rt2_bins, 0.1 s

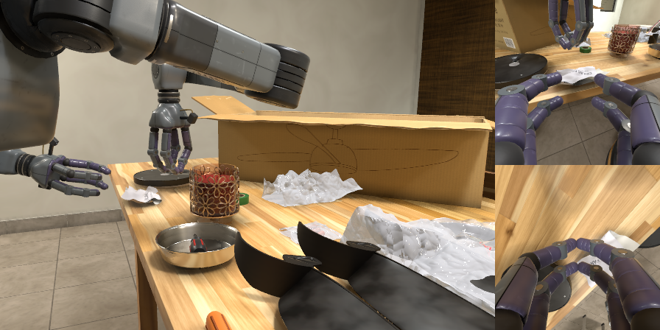R 564 -38 84, 1 0 -100, -99 15 -1, 0, tips 22 -9 175, 22 7 175, -22 8 175, -22 -8 175. L 466 131 50, 40 -89 -23, -91 -41 0, 50, tips 22 35 176, 22 -34 176, -22 -34 176, -22 35 176. Camera -379 -660 296, 91 38 -18, 39 -92 0

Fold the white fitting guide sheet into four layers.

0 128 129 127 128 128 142 255 128 128 128 128 128 128 128 128 128 128 128 128 128 128 128 128 128 128 170 128 128 128 128 128 128 128 128 128 128 128 128
